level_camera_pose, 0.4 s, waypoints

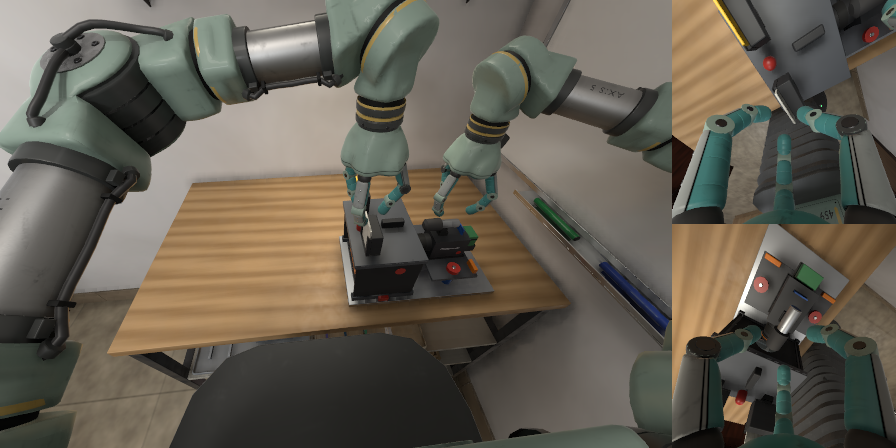R 245 342 392, 0 100 0, 10 0 -99, 59, tips 0 -38 147, 32 19 146, -33 19 146. L 55 284 312, 0 100 0, 99 0 10, 35, tips 0 26 147, 23 -12 147, -23 -12 147. Base. Head -6 46. Camera 1339, 0 72 69, 100 0 0
R561586348500600500510500401059t500500500i500500500m500500500 L514571328500600500599500510035t500500500i500500500m500500500 B500500500 E500500

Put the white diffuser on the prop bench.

L514580328499600500599501511036
